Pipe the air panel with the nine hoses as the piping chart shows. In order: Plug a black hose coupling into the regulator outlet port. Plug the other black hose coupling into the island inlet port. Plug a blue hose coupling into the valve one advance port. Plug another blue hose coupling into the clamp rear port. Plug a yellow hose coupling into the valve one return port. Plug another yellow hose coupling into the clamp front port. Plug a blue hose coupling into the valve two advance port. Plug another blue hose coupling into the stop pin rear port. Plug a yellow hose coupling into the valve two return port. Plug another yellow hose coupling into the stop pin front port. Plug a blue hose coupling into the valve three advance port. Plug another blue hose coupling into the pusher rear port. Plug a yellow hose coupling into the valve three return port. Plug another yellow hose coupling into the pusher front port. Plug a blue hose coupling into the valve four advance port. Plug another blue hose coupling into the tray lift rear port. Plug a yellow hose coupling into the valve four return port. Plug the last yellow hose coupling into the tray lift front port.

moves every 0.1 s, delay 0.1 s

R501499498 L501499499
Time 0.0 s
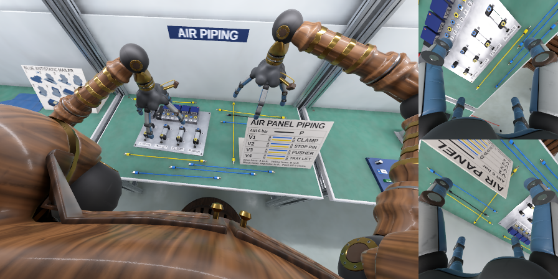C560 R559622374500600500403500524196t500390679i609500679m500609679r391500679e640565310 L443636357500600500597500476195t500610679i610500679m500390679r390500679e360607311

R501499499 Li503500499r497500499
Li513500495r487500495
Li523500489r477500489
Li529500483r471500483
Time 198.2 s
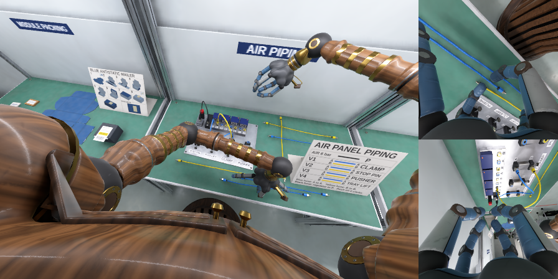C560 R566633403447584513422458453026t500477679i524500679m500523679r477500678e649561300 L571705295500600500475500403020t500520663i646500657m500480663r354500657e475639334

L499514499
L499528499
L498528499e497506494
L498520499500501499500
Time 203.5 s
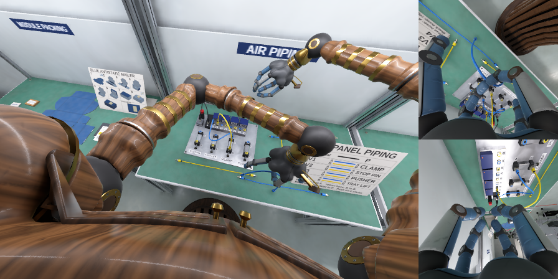C560 R566633403447584513422458453026t500477679i524500679m500523679r477500678e648561300 L571652295500600500474500403000t500507664i615500677m500490663r384500677e488592356

hold
hold
L499499499
hold
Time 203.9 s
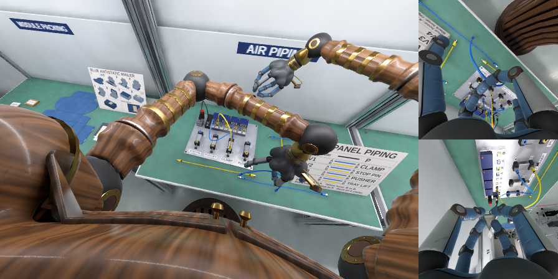C560 R566633403447584513422458453026t500477679i524500679m500523679r477500678e648561300 L571651295500600500474500403000t500507664i615500677m500490663r384500677e488591356

hold
hold
hold
hold
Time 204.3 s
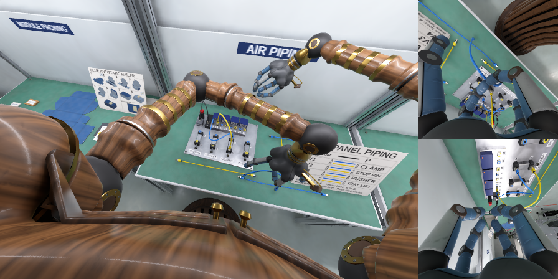C560 R566633403447584513422458453026t500477679i524500679m500523679r477500678e648561300 L571651295500600500474500403000t500507664i615500677m500490663r384500677e488591356

hold
R497499493t500497500i503500500m500503500r496500501 L496496501501501500500
R495499486t500491500i508500500m500509500r491500501 L492493504501502500500
R493499478t500486500i513500500m500514500r486500500e507496491 L489490506502503500500
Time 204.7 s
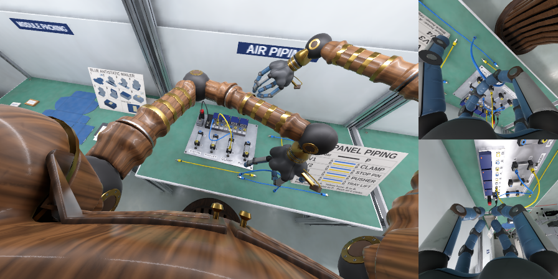C560 R566633400447584513422459453033t500473679i526500679m500526678r474500679e650561298 L570650296500600501473501404000t500507664i615500677m500490663r384500677e487590357

R491500471t500484500i517500500m500517500r483500500e510495487 L486487509502503500500
R489500464t500487500i515500500m500515500r485500500e513495483 L483483512503504500500e484478511
R487500458500500500500e513494480 L480480514504506500500e483464513
R487500455e513494479 L476477516504507500500e478466513
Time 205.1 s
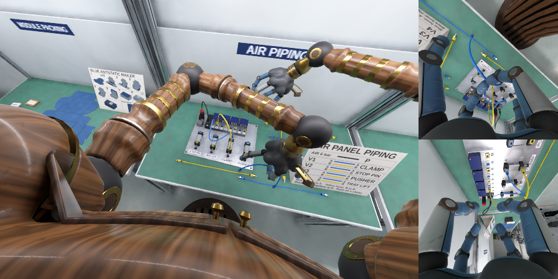C560 R562634385448584514422459453067t500456679i543500679m500543678r457500679e656556290 L563643301500600506466505406000t500507664i615500677m500490663r384500677e481581361

R488499456e512493480 L473472519504507500500e473472512
R487500456e511494481 L469470522505508501500e469474512
R487500457e510494481 L466468524506509501500
R489500462e508495484 L466466525506510501500
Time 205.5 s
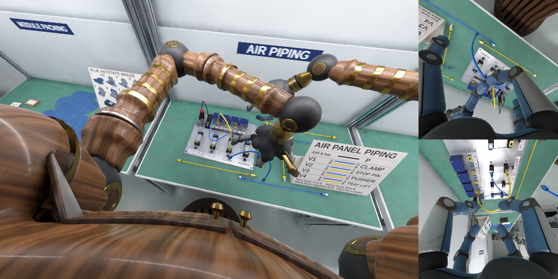C560 R557634366448584514422459453070t500456679i545500679m500545678r455500679e661551280 L550630311502599513454512412000t500507664i615500677m500490663r384500677e467568366

R491500469e505497489 L466466525506510501500
R493500477 L465466525506509501500
R494500483 L466466525506509501500
R497500491 L466466525506509501500e454477500
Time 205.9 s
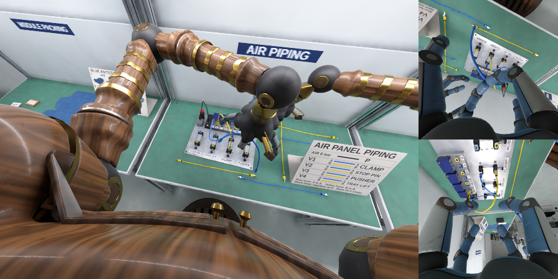C560 R555634355448584514422459453070t500456679i545500679m500545678r455500679e664549275 L535616323504598521441520421000t500507664i615500677m500490663r384500677e449558368

R498499497 L466466525507509501500e447456495
L465466525507509501500e440440487
L465466524506509500500e440456483
L465467524506509500500e442482484
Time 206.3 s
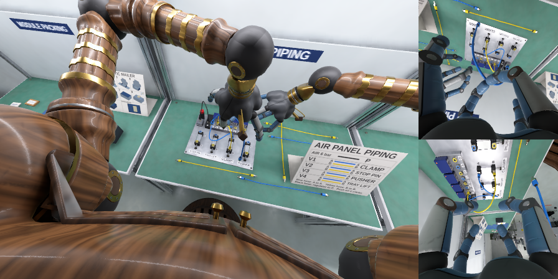C560 R554634354447584513422459453070t500456679i545500679m500545678r455500679e664550275 L520601334508595530431527433000t500507664i615500677m500490663r384500677e424538363

L465467525506509501500e444495485
L465467525506509501500e447500483
L467467525506509500500e448499479
L471469526506509500500e450487472
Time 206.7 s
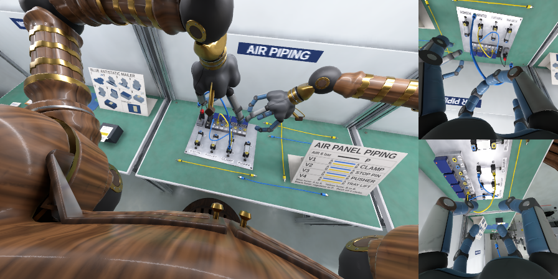C560 R555634354447584513422459453070t500456679i545500679m500545678r455500679e665550275 L506586345513592537422532447000t500507664i615500677m500490663r384500677e400536354

L476472527506509501500e458489474
R500499498 L483475529507509501500e470502483
L490479531507509500500e479510490
L497483534506509500500e488512496
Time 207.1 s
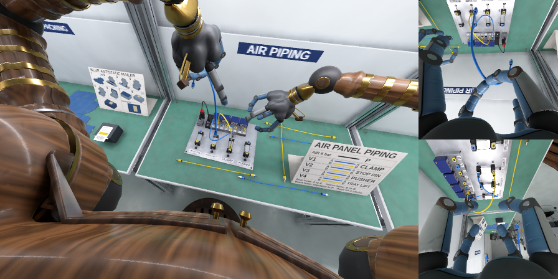C560 R555634355448584513422459453070t500456679i545500679m500545678r455500679e665550275 L498574359519589543415536462000t500507664i615500677m500490663r384500677e385535345

R499500500 L502486535506509500500e493511499
R494500500 L509488536507509500500
R488499501 L515491536507509500500
R479499504e489496521 L522495538507510500500
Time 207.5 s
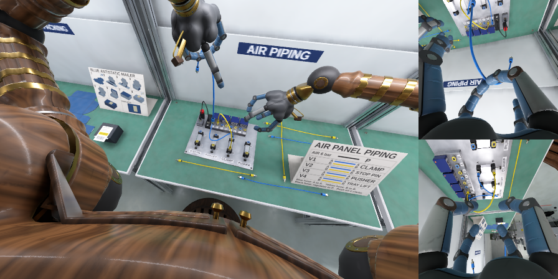C560 R553634355447584513422459453070t500456679i545500679m500545678r455500679e664550276 L500570374524585546410538477000t500507664i615500677m500490663r384500677e384539345

R472499507e485494527 L527498540507510499500
R469499507e483496529 L527500538507508499500e520518516
R470499506e483498527 L525500534507507499500e520519515
R477499504 L523499529506507499500e517514512
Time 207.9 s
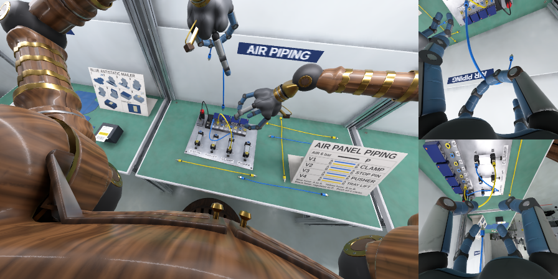C560 R539634358448584513422459453070t500456679i545500679m500545678r455500679e656546288 L513569394531581550408539494000t500507664i615500677m500490663r384500677e393546352

R485499502 L520499524505506499500e514509509
R493498500 L517499519504505499500
R498499498 L515499515503504499500
L511499511503503499500
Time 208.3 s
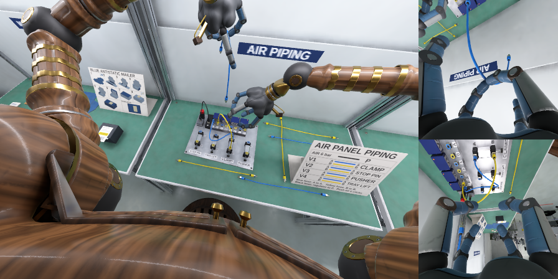C560 R535634359448584513422459453070t500456679i545500679m500545678r455500679e654546291 L519569403535579551408539503000t500507664i615500677m500490663r384500677e397548354

L508500507
R500499499 L503500503
L500499500501500500500
hold
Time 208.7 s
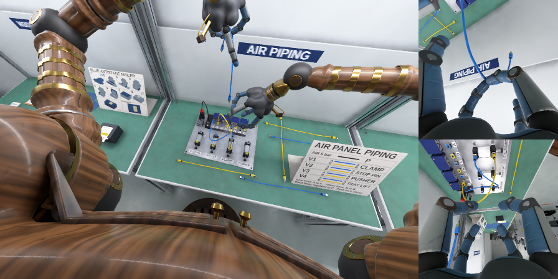C560 R535634359448584513422459453070t500456679i545500679m500545678r455500679e654546291 L522569406537577552408540506000t500507664i615500677m500490663r384500677e399549356

hold
L500499498
hold
R500500499 L501499498
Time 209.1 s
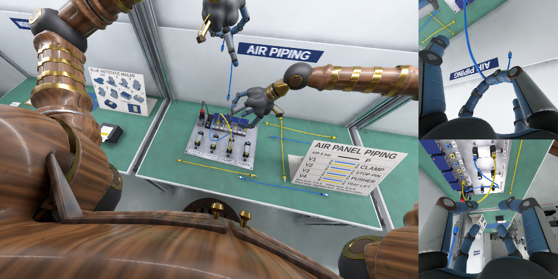C560 R535634359448584513422459453070t500456679i545500679m500545678r455500679e654546291 L522569406537577552408539506000t500507664i615500677m500490663r384500677e399549356

L501499497
hold
R500499499
hold
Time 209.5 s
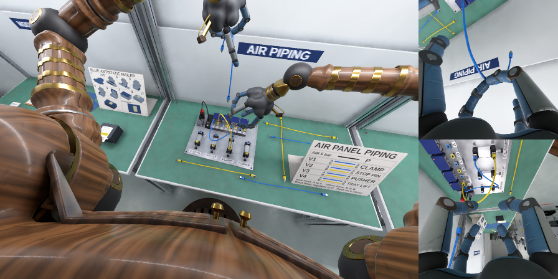C560 R535634359448584513422459453070t500456679i545500679m500545678r455500679e654546291 L522569406537577552408539506000t500507664i615500677m500490663r384500677e399549356

hold
hold
B494501500
B481504500
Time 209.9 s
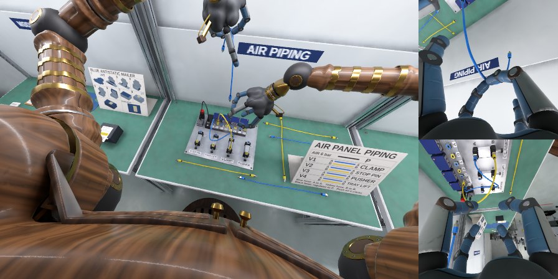C560 R535634359448584513422459453070t500456679i545500679m500545678r455500679e654546291 L522569406537577552408539506000t500507664i615500677m500490663r384500677e399549356

B467507499
B462509499
B466508500
B479505500
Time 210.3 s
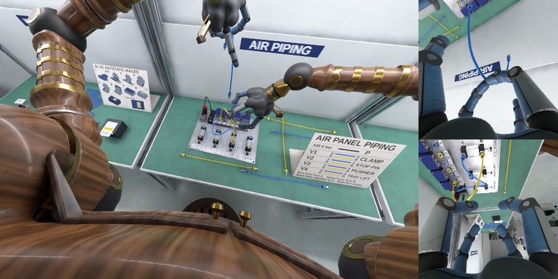C560 R535633359448584514422459453070t500456679i545500679m500545678r455500679e655546292 L522568405537577553408540506000t500507664i615500677m500490663r384500677e399549357

hold
hold
hold
hold
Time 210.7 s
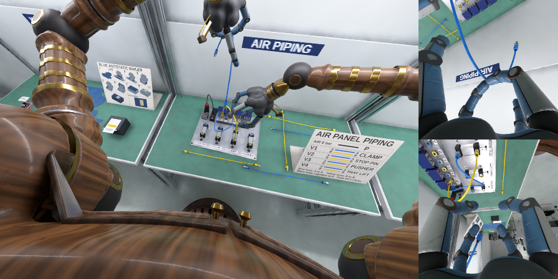C560 R536635360448584513422459453070t500456679i545500679m500545678r455500679e654547292 L523570408537577552408539506000t500507664i615500677m500490663r384500677e400550356

hold
R497495491
hold
hold
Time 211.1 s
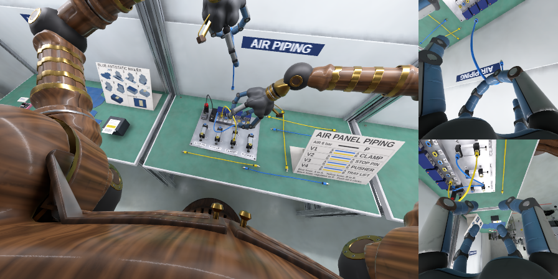C560 R536634359448584514422459453070t500456679i545500679m500545678r455500679e655546292 L522568406537577552408540506000t500507664i615500677m500490663r384500677e399549357

hold
hold
R500499498
hold
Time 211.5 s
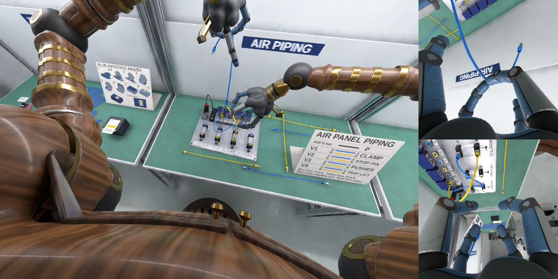C561 R535634359447584513422459453070t500456679i545500679m500545678r455500679e654546291 L522569406537577552408539506000t500507664i615500677m500490663r384500677e399549355

hold
R502499502 L499498500
R506500509 L501499505
R512500516 L504500510
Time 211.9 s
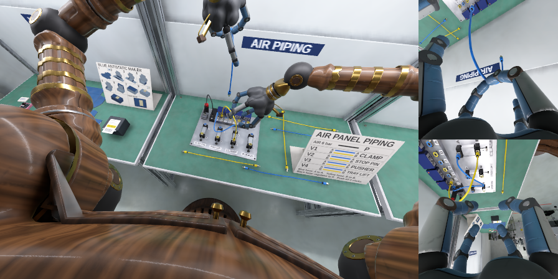C560 R537634361448584513422459453070t500456679i545500679m500545678r455500679e655547292 L522569407537577552408539506000t500507664i615500677m500490663r384500677e400549356

R517500522e501510501 L505500514
R522500528e500513503 L505502516
R526499533e499517505 L505504518
R528499536e497515507 L506505520
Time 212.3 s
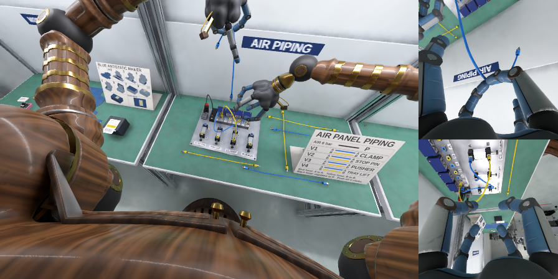C560 R546634373447584513422459453070t500456679i545500679m500545678r455500679e655553291 L525570415537577552408539506000t500507664i615500677m500490663r384500677e403550358

R529500538e495515509 L506506521
R525499540e491515514 L506506521
R520499540e487516519 L505506520
R509500539e482512524 L504506518
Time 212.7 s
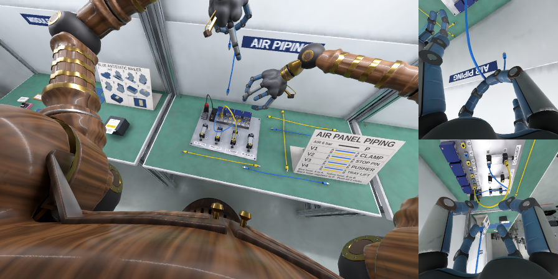C560 R557634391447584512422458453070t500456679i545500679m500545678r455500679e652559296 L527573425536578552408539506000t500507664i615500677m500490663r384500677e407552359

R496500535e477507528 L504506514
R486499529 L502506510
R480498524 L500506506
R480498516 L500503502
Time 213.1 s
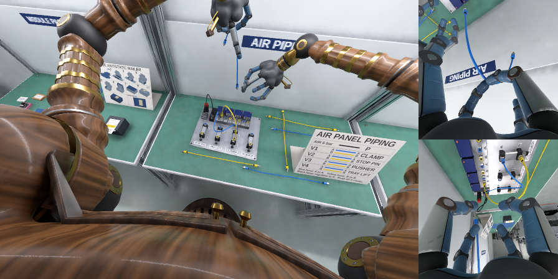C561 R553633405447584512422458453070t500456679i545500679m500545678r455500679e642560306 L529576430537577552408539506000t500507664i615500677m500490663r384500677e409554360

R484499507
R490499501e491500509
R496499499
hold
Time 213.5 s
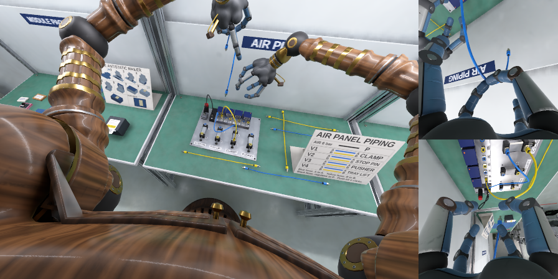C560 R548635408448584513422459453070t500456679i545500679m500545678r455500679e639561310 L529578430537577552408539506000t500507664i615500677m500490663r384500677e409555360

L500500498500501500500
hold
L500498499500500500500
hold
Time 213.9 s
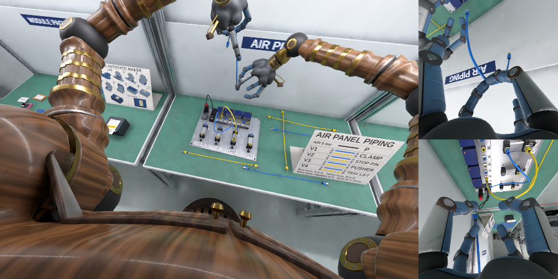C560 R548635408448584513422459453070t500456679i545500679m500545678r455500679e639561309 L529578430537577552408539507000t500507664i615500677m500490663r384500677e409555360

hold
R500498497
hold
hold
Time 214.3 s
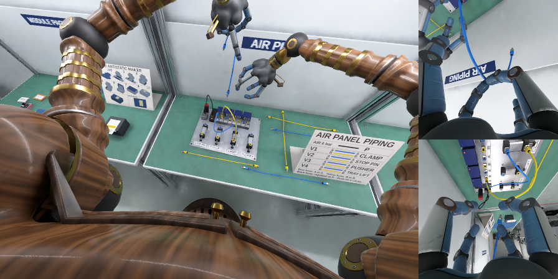C560 R548635407448584513422459453070t500456679i545500679m500545678r455500679e640561309 L529578430537577552408539507000t500507664i615500677m500490663r384500677e409555360

hold
hold
hold
hold
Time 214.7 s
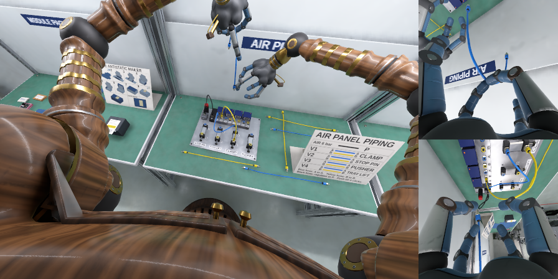C560 R548635407448584513422459453070t500456679i545500679m500545678r455500679e640561309 L529578430537577552408539507000t500507664i615500677m500490663r384500677e409555360

hold
hold
hold
hold
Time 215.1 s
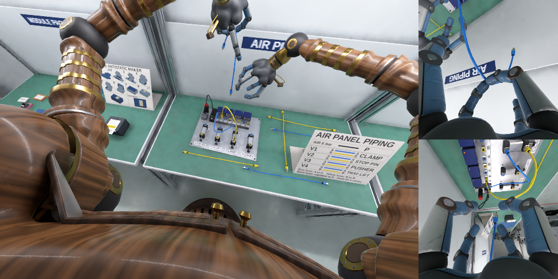C560 R548635407448584513422459453070t500456679i545500679m500545678r455500679e640561309 L529578430537577552408539507000t500507664i615500677m500490663r384500677e409555360

hold
hold
hold
hold
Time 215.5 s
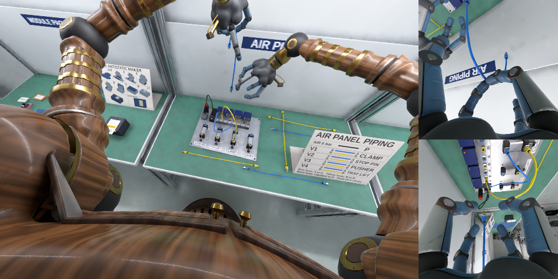C560 R548635407448584513422459453070t500456679i545500679m500545678r455500679e640561309 L529578430537577552408539507000t500507664i615500677m500490663r384500677e409555360

hold
hold
hold
hold
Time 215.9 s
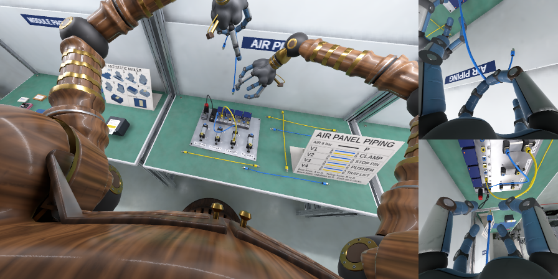C560 R548635407448584513422459453070t500456679i545500679m500545678r455500679e640561309 L529578430537577552408539507000t500507664i615500677m500490663r384500677e409555360

hold
hold
hold
hold
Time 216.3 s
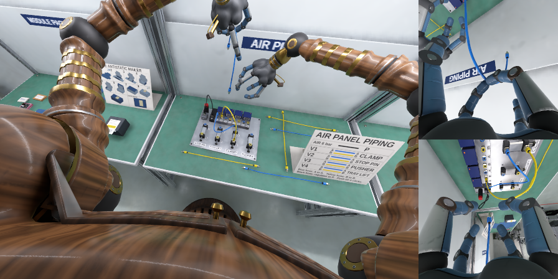C560 R548635407448584513422459453070t500456679i545500679m500545678r455500679e640561309 L529578430537577552408539507000t500507664i615500677m500490663r384500677e409555360

hold
hold
hold
hold
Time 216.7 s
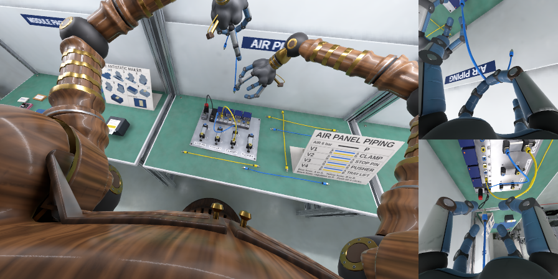C560 R548635407448584513422459453070t500456679i545500679m500545678r455500679e640561309 L529578430537577552408539507000t500507664i615500677m500490663r384500677e409555360

hold
hold
hold
hold
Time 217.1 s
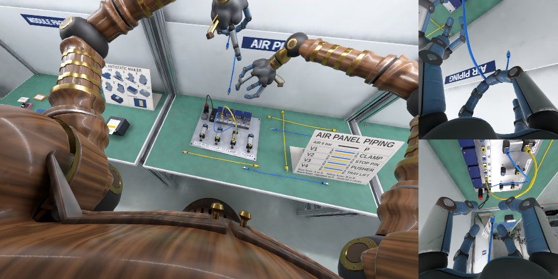C560 R548635407448584513422459453070t500456679i545500679m500545678r455500679e640561309 L529578430537577552408539507000t500507664i615500677m500490663r384500677e409555360

hold
hold
hold
hold
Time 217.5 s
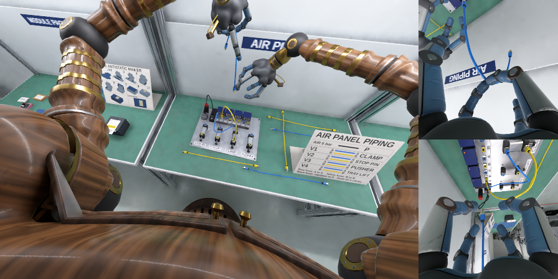C560 R548635407448584513422459453070t500456679i545500679m500545678r455500679e640561309 L529578430537577552408539507000t500507664i615500677m500490663r384500677e409555360

hold
hold
hold
hold
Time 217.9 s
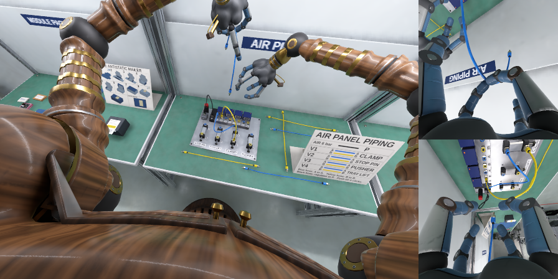C560 R548635407448584513422459453070t500456679i545500679m500545678r455500679e640561309 L529578430537577552408539507000t500507664i615500677m500490663r384500677e409555360

hold
hold
hold
hold
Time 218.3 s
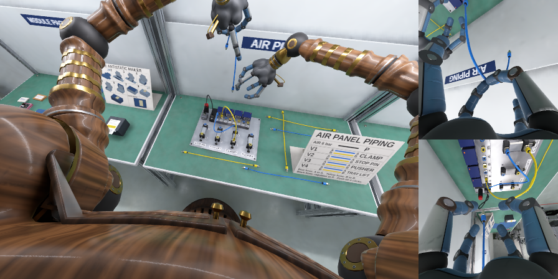C560 R548635407448584513422459453070t500456679i545500679m500545678r455500679e640561309 L529578430537577552408539507000t500507664i615500677m500490663r384500677e409555360

hold
hold
hold
hold
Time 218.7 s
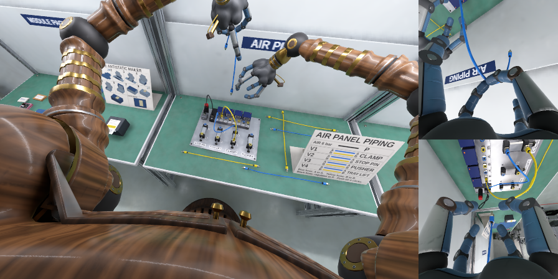C560 R548635407448584513422459453070t500456679i545500679m500545678r455500679e640561309 L529578430537577552408539507000t500507664i615500677m500490663r384500677e409555360

hold
hold
hold
hold
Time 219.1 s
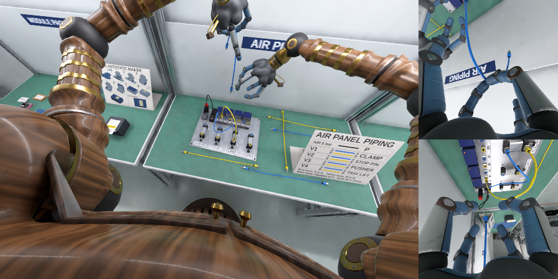C560 R548635407448584513422459453070t500456679i545500679m500545678r455500679e640561309 L529578430537577552408539507000t500507664i615500677m500490663r384500677e409555360

hold
hold
hold
hold
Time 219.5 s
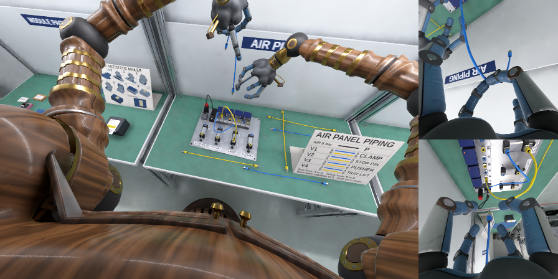C560 R548635407448584513422459453070t500456679i545500679m500545678r455500679e640561309 L529578430537577552408539507000t500507664i615500677m500490663r384500677e409555360

hold
hold
hold
hold
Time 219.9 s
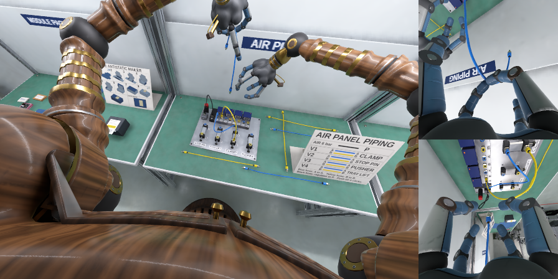C560 R548635407448584513422459453070t500456679i545500679m500545678r455500679e640561309 L529578430537577552408539507000t500507664i615500677m500490663r384500677e409555360

R486501501t500501500i499500500r501500500
R473504503t500505500i495500500m500496500r505500500
R468505504
R471506504t500505500i495500500r505500500
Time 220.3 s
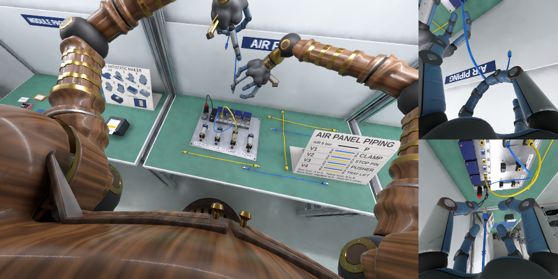C560 R539636409448584513422459453064t500459679i542500679m500542678r458500679e635563314 L529578431537577552408539507000t500507664i615500677m500490663r384500677e409555360

R478507503500500500500t500504500i495500500m500496500r505500500e482505514 Le504502501
R486508502m500496500 L500499498
R493504500m500496500
Rt500503499i495500498m500496499r505500498
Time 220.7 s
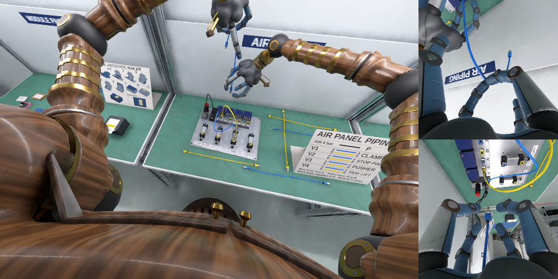C561 R532638410448584513422459453056t500463679i537500679m500539678r463500679e630562317 L529576430537577552408539507000t500507664i615500677m500490663r384500677e410553360

Rt500500501i499500500m500499500r501500500
Rt500499500i501500500r499500500
R500500499i502500501m500500501r498500501
Rt500504500i497500501m500498501r503500501
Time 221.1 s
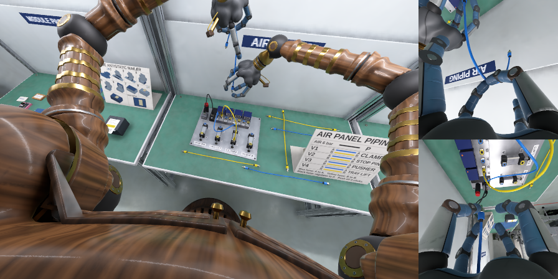C560 R532638410448584513422459453054t500463679i536500678m500537679r464500679e630562317 L529576430537577552408539507000t500507664i615500677m500490663r384500677e409553360

Rt500511500i491500500m500492500r509500500
Rt500512500i488500500m500488500r512500500
Rt500512500i487500500m500487500r513500500
Rt500512500i488500500m500487500r513500500
